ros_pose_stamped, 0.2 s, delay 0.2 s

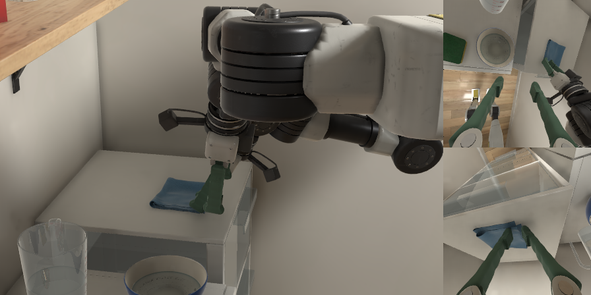R 635 -239 907, 46 -15 -87, 14 98 -10, 21. L 560 -22 1041, 15 -39 -91, 0 -92 39, 64. Camera 351 1103 1582, 16 -91 -38, -98 -18 1
right_pose: {position: {x: 0.6348, y: -0.2389, z: 0.9068}, orientation: {x: 0.058, y: 0.966, z: -0.065, w: 0.244}}
right_gripper: {position: 0.0214}
left_pose: {position: {x: 0.5603, y: -0.0223, z: 1.0413}, orientation: {x: 0.977, y: 0.017, z: 0.074, w: 0.200}}
left_gripper: {position: 0.0644}

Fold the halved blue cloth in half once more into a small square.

right_pose: {position: {x: 0.6353, y: -0.2395, z: 0.8981}, orientation: {x: 0.058, y: 0.966, z: -0.065, w: 0.244}}
right_gripper: {position: 0.0114}
left_pose: {position: {x: 0.5604, y: -0.0222, z: 1.0413}, orientation: {x: 0.977, y: 0.016, z: 0.074, w: 0.200}}
